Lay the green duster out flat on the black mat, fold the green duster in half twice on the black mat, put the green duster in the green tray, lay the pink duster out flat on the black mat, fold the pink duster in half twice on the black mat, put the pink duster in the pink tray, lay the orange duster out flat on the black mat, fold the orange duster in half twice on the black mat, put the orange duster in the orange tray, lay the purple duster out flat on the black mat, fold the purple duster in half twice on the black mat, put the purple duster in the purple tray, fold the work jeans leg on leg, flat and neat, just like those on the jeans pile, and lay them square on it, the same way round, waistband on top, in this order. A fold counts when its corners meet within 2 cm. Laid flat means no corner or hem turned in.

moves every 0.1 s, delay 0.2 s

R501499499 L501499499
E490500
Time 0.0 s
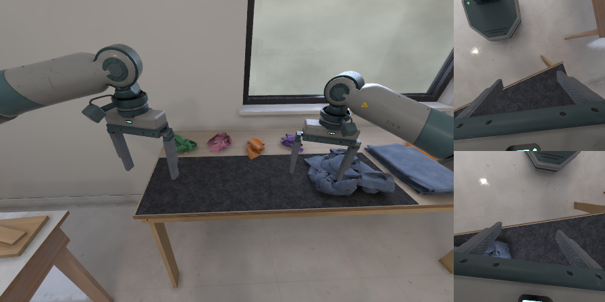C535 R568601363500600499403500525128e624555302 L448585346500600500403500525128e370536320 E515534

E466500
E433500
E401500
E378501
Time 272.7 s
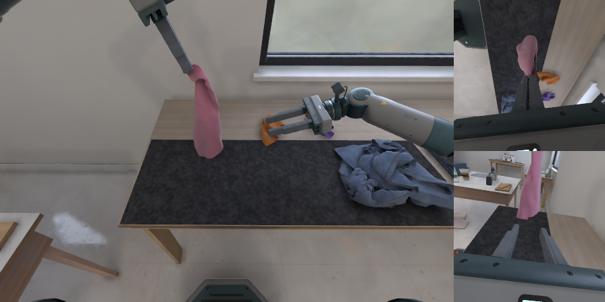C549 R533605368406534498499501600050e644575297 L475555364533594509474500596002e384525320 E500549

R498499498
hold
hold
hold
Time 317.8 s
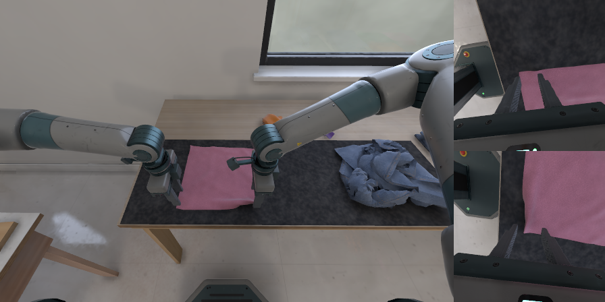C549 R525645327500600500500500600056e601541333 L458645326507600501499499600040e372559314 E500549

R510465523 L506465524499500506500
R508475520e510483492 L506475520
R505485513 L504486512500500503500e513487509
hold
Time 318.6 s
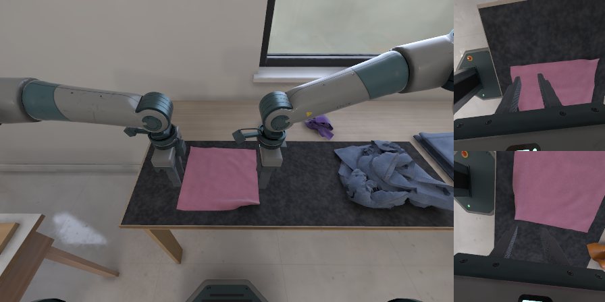C549 R528633336500600499500501600056e605532329 L460632334500600500500500600040e378549320 E500549

R502502522 L501500525
R503505538 L502502542
R503509549 L503506554
R501513556e490514507 L504511562
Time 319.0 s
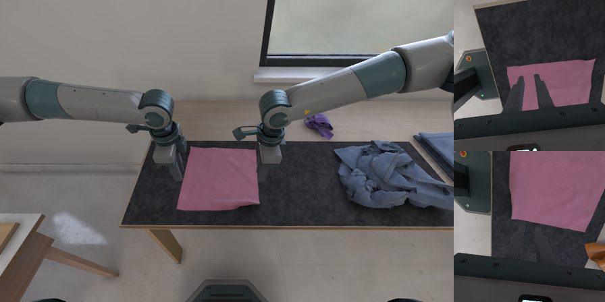C549 R528633341500600499500501600024e605533330 L460633341500600500500500600024e379550321 E500549

R499516559 L505516564e526510516
R497518560 L506520565
R497522559 L507523564
R497530555 L506531560
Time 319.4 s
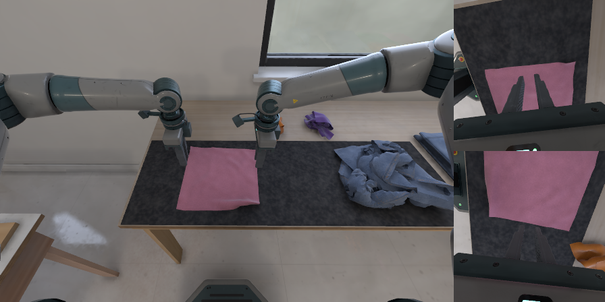C549 R528638359500600498500502600024e601537332 L461637360500600499500501600024e386552325 E500549

R498537550 L505538554
R498535540 L503536543
R498528529 L501529530e522518508
R499517516 L500517517
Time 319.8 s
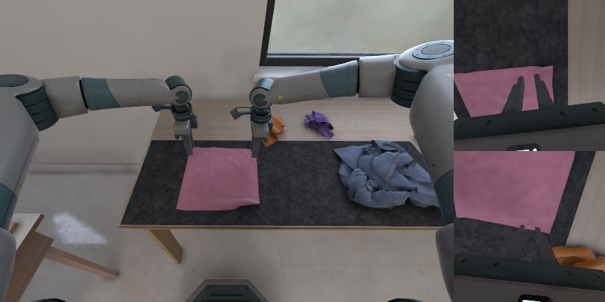C549 R527648376500600498500502600024e594546335 L463647378500600499500501600024e396559329 E500549

hold
hold
L500501500
hold
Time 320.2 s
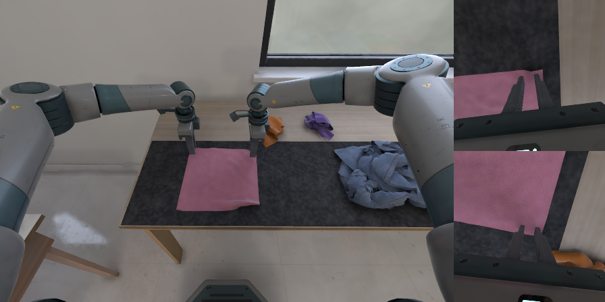C549 R526653380500600499500501600024e591550336 L463653382500600500500500600024e399562330 E500549

L500500499
R500501500 L500501499
R502508501 L500509500
R503516502 L499516502
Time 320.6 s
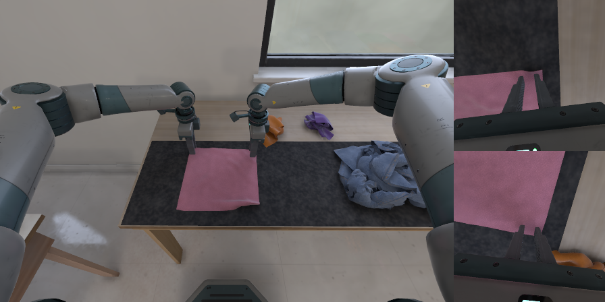C549 R526653380500600499500501600024e591551336 L463653382500600500500500600024e399562330 E500549

R503516501 L499516502
hold
R501503500
L500501499
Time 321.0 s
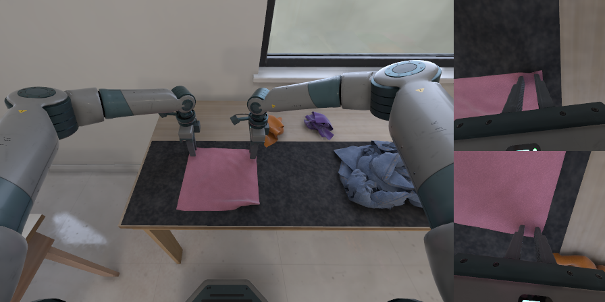C549 R527658381500600499500501600024e591554336 L462657383500600500500500600024e400565330 E500549

hold
hold
R501500503 L500501501
R501500506 L500501503
R501500512 L500500506
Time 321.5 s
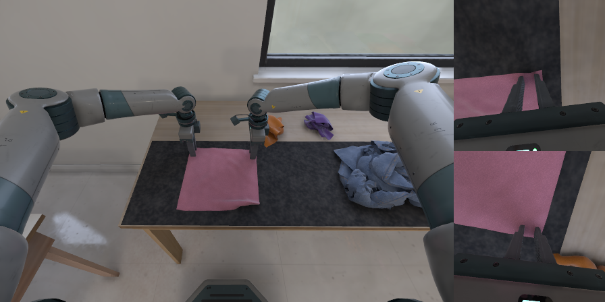C549 R527658381500600499500501600024e591554337 L462658384500600500500500600024e400565331 E500549

R501501515 L499500509
R501501517 L500501510
R501500517 L500501511
R500500517 L500500510
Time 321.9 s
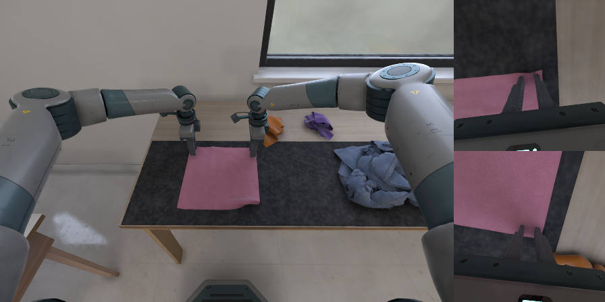C549 R527658386500600499500501600024e589555337 L462658386500600500499500600024e401566331 E500549

R500500516 L500500510
R500500513 L500500508
R500500510 L500500506
hold
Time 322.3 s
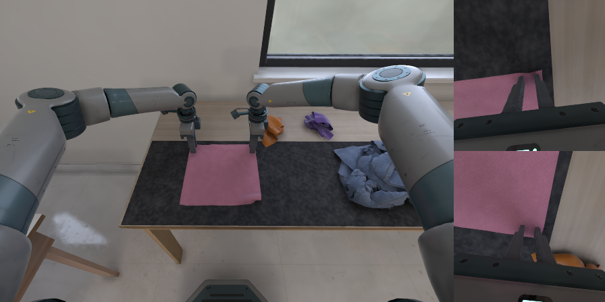C549 R527658391500600499500501600024e586556338 L462658389500600500499500600024e403566332 E500549

R500500503
hold
hold
hold
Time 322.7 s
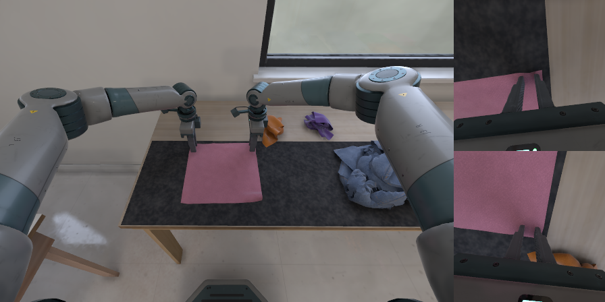C549 R527658392500600499500501600024e585557338 L462657390500600500499500600024e404566332 E500549

R500494501 L500494501
R500487503 L500486502
R500478505 L499477504
R500471507 L499470504e502483503
R500467508e496484502 L498467506
R500467509 L497466508
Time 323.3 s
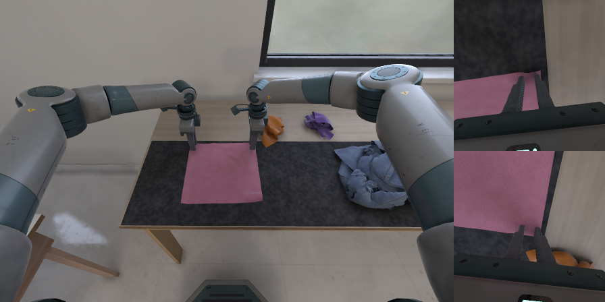C549 R527654393500600499500501600024e585554337 L462654390500600500499500600024e403563332 E500549

R500472509 L498471509
R500479506 L498478509
R500487503 L499487505
R500492501
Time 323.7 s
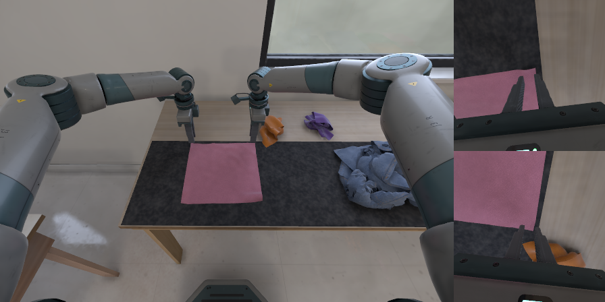C549 R527645396500600499500501600024e584549338 L461644394500600500499500600024e404558333 E500549

hold
hold
L500498499
hold
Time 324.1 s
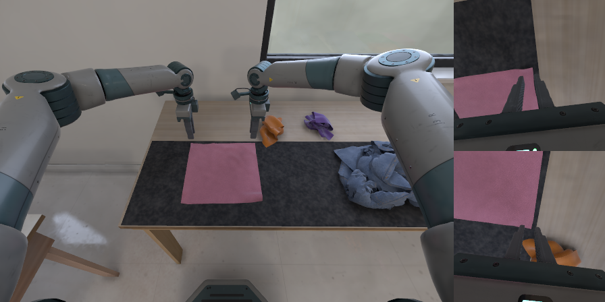C549 R527643397500600499500501600024e584548338 L461642395500600500500500600024e404557333 E500549

hold
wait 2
R501505500500500500497 L502505500500500500497
R501511501 L503511502500500500507
R501520502 L505520503
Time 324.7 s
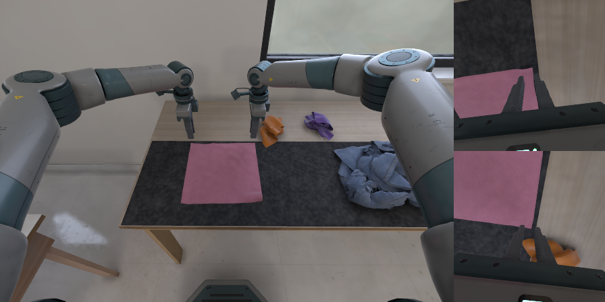C549 R527643397500600499500501600021e584549338 L461642395500600500499500600022e404557333 E500549

R501527503 L505526503
R501531502 L505531501
R501531501 L503532499
R500525500 L502527498
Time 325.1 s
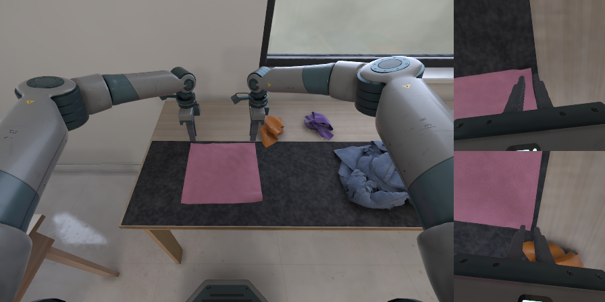C549 R528651398500600499500501600021e582554338 L462649396500600500500500600021e407562334 E500549

R500519499 L501520498
L501512499
R500505498
hold
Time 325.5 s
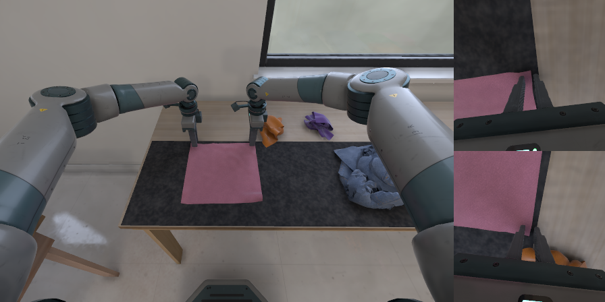C549 R528658398500600499500501600021e581559338 L463657396500600500500500600021e409567333 E500549

hold
hold
R501500498500500500493 L500499497500500500493
R501500496 L500499496
R501499495 L500499495500500500495
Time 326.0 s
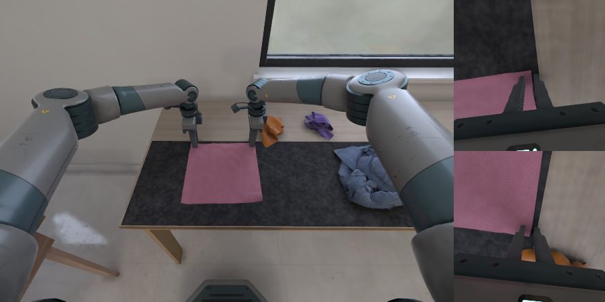C549 R528658398500600499500501600021e581559339 L463658396500600500500500600016e409567334 E500549

R500499494500500500495 L500499495
R500499494 L500500494500500500497
R500500495500500500497 L500500495
R500500495 L500501495500500500497
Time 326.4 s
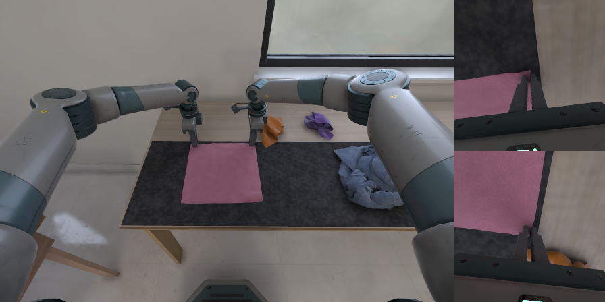C549 R528658397500600499500501600007e582558338 L463657395500600500499500600004e408567333 E500549

R500501495500500500497
hold
hold
hold
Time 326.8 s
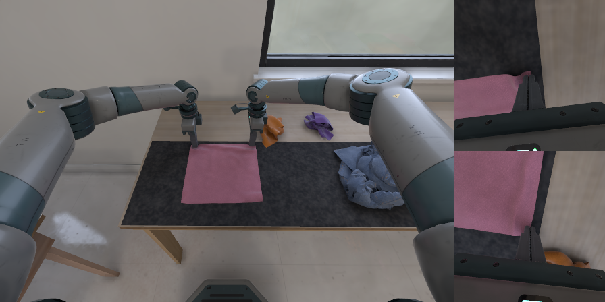C549 R528658396500600499500501600001e583558338 L463657394501600500499500600001e407567333 E500549

hold
hold
R500498498500500500527 L501498498500501501527
R500495498 L500495498
R500491499 L500490499e503493502
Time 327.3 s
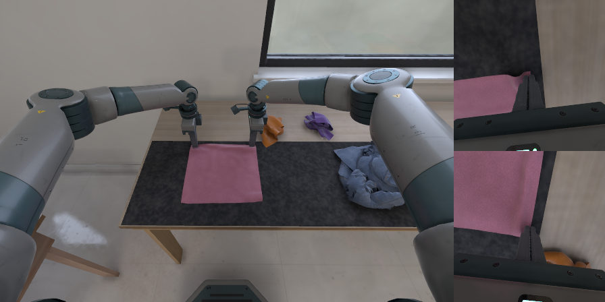C549 R528658396500600499500501600015e583558338 L463658394501600500499500600016e407567333 E500549

R501486499e498493501 L499485499500500500500
R501487499 L499486499
R501489499 L500488499
R500494499
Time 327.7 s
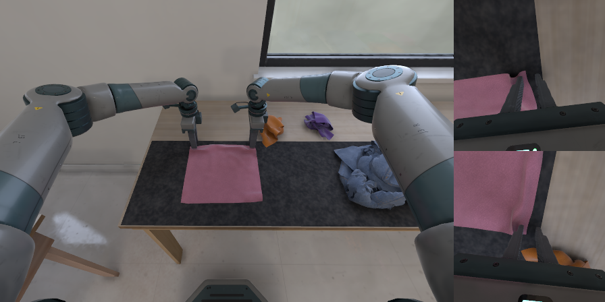C549 R528655396500600500500500600028e583556338 L463655394500600500500500600028e407564333 E500549

hold
R500498499
hold
hold
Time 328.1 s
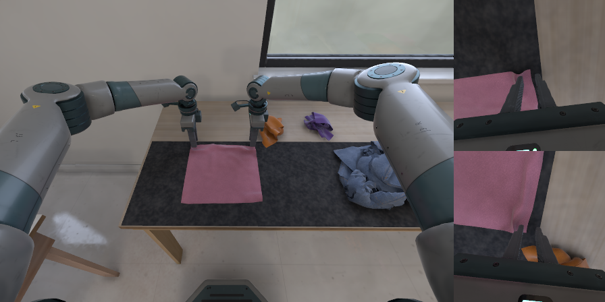C549 R528654396500600499500501600028e583555338 L463653394500600500500500600028e407563333 E500549

hold
R500500496500500500506 L500501498500500500506
R499502494 L499503497
R499504492 L499507496
R499507492 L499509496
R500510493 L499510497
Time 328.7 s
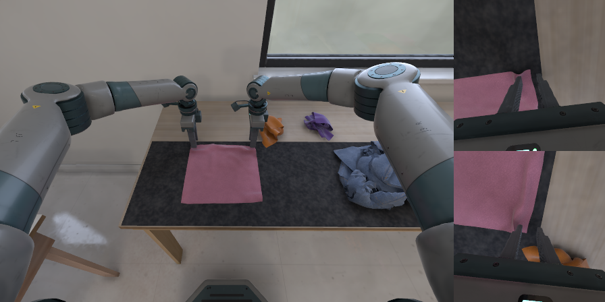C549 R527655395500600499500501600034e584555338 L463654393500600500500500600034e406564333 E500549

R500511495 L499510497
R501510497 L500509498
R501508499 L500507498
hold
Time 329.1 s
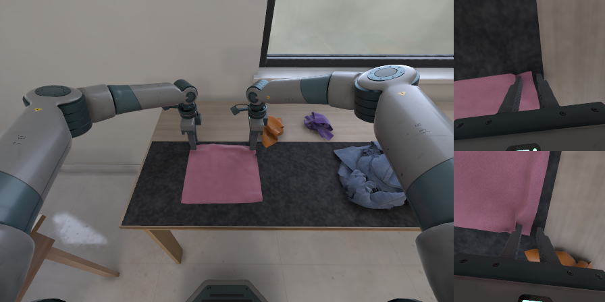C549 R527658394500600499500501600034e584557338 L462657393500600500500500600034e406566333 E500549

hold
hold
R501502499500500500497 L500501499500500500497
R501502499500500500508
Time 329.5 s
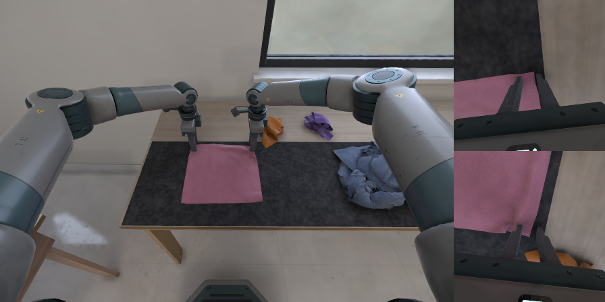C549 R527659394500600499500501600034e584558338 L462658393500600500500500600034e407567333 E500549

R501502499501500500497 L500501499501500500497
hold
R501502499501500500497 L500501499501500500497
hold
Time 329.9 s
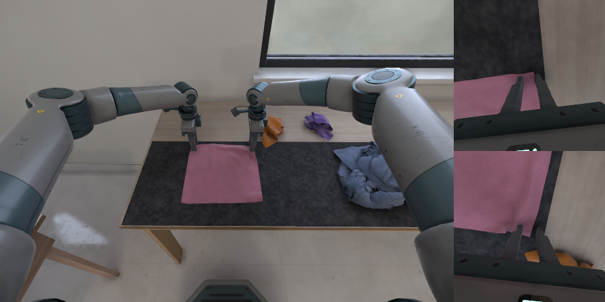C549 R527659394500600499500501600028e584558338 L462658393500600500500500600028e406567333 E500549

R501502500500500500497 L500501500500500500497
hold
R501502500500500500497 L500501500500500500497
hold
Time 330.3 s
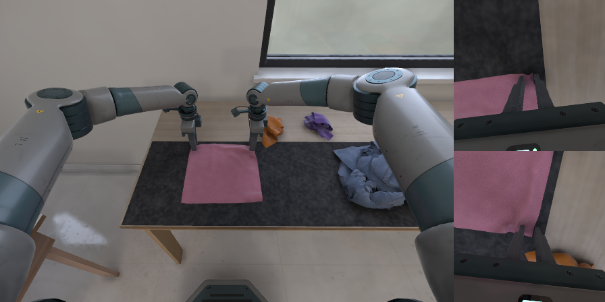C549 R527659394500600499500501600023e584558338 L462658393500600500500500600023e407567333 E500549

R500502500501500500497 L500501500501500500497
hold
R500502499501500500497 L500501500501500500497
hold
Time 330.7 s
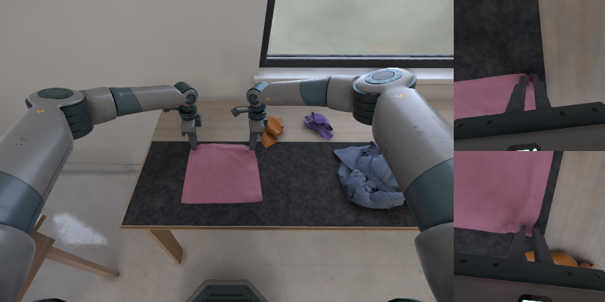C549 R527659394500600499499501600018e584558338 L462658393500600500500500600017e406567333 E500549

R501502499500500500497 L500501500500500500497
hold
R501502499500500500497 L500501500500500500497
hold
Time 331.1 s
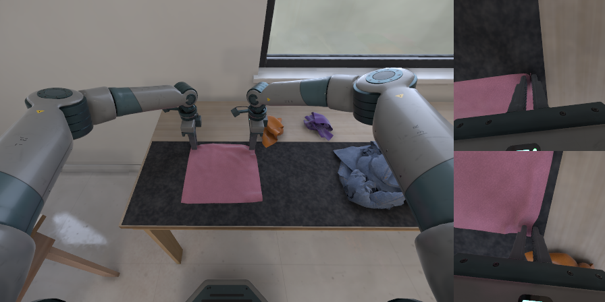C549 R527659394500600500499500600014e584558338 L462658393500600500500500600012e407567333 E500549

L500501500501500500497
R500502498500500500497
hold
hold
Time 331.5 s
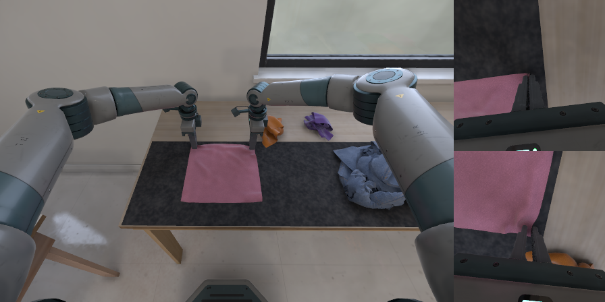C549 R528659394499600500499500600009e584558338 L462658393500600500500500600003e407567333 E500549

R500503500500500500497
R500503504 L500501500500500500496
R500503507499500500497
R500501510
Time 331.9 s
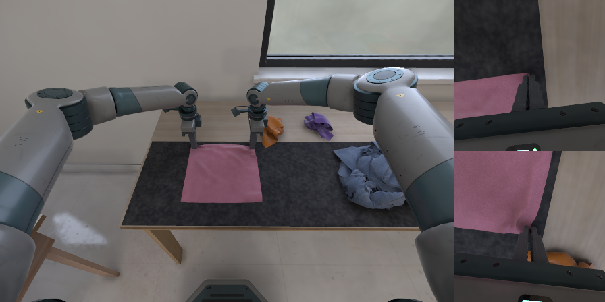C549 R527658395500600500499500600006e584558338 L462658393500600500500500600002e407567333 E500549

R500499510 L500501500500500500508
R500495507
R500493504
R501492502
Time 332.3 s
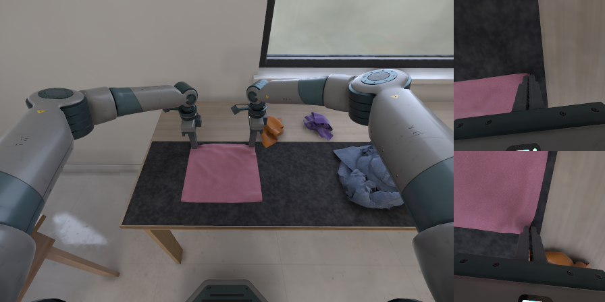C549 R527658397500600499500501600003e581558339 L462658393500600500500500600003e407567333 E500549

hold
hold
hold
R500498499
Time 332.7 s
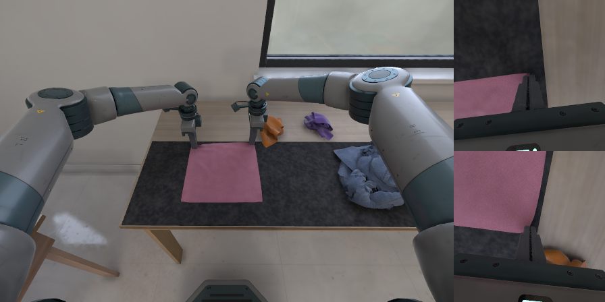C549 R528656398500600499499501600002e582557339 L462658393500600499500501600003e407567333 E500549

hold
hold
R500499496501500500536
R500499494
R500499492502500500500
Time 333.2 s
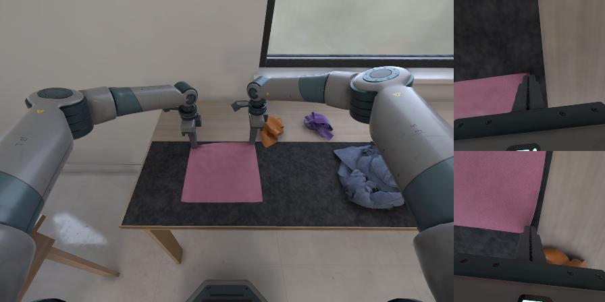C549 R528656398500600499499501600003e582557339 L462658393500600500500500600003e407567333 E500549

R500501491502500500500
R500505493502500500500
R500509495
R501510497
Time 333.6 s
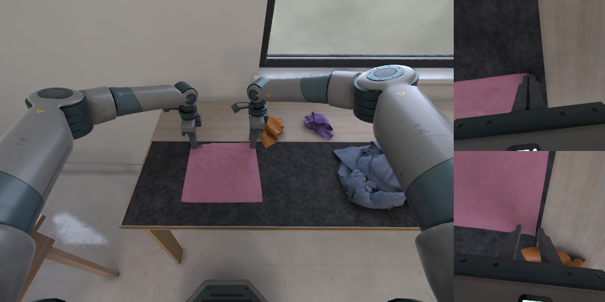C549 R527656396500600501499499600038e584556338 L462658393500600500500500600003e407567333 E500549

R501508498
hold
R500502499
hold
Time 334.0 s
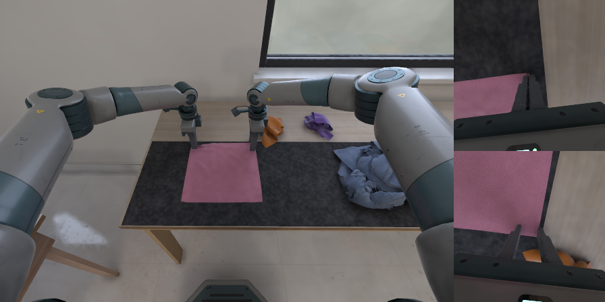C549 R528659395500600502499498600038e585558338 L462658393500600500500500600003e407567333 E500549

hold
R500499499
R500497499499500500500
R499494499498500500500
R499493500
hold
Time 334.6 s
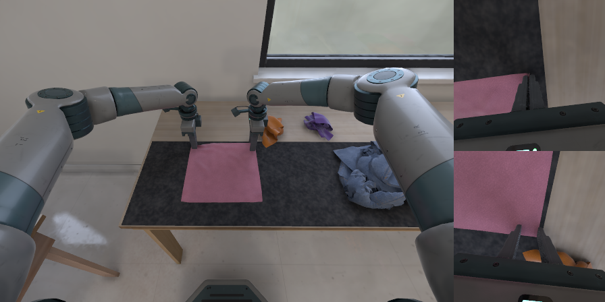C549 R528658395500600501500499600038e584558338 L462658393500600500500500600003e407567333 E500549

R500496500
hold
hold
hold
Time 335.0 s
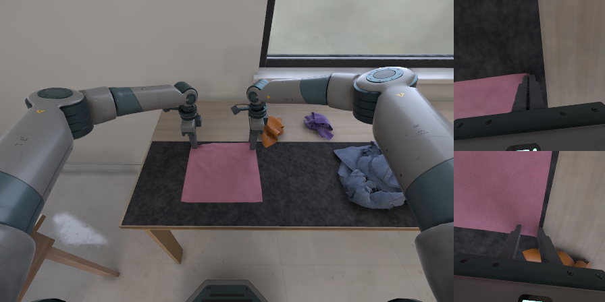C549 R527657395500600500499500600038e584557338 L462658393500600500500500600003e407567333 E500549

R500499500500500500494
R501499502
R500500504
R500502504
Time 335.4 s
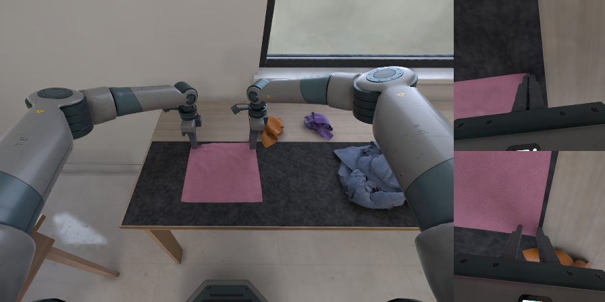C549 R527657396500600500500500600032e584557338 L462658393500600500500500600003e407567333 E500549

R500504503
R500506501
R500505500
R500504499
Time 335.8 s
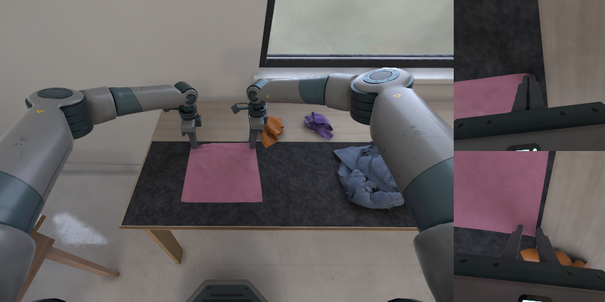C549 R528658397500600500500500600032e582558338 L462658393500600500500500600003e407567333 E500549

hold
hold
hold
R500501499500500500494 L500501500501500500504
hold
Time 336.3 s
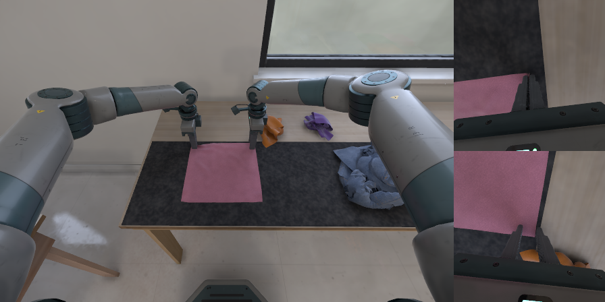C549 R528659397500600500500500600032e582559339 L462658393500600500500500600003e407567333 E500549

hold
R500501500500500500494
hold
R500501500500500500494
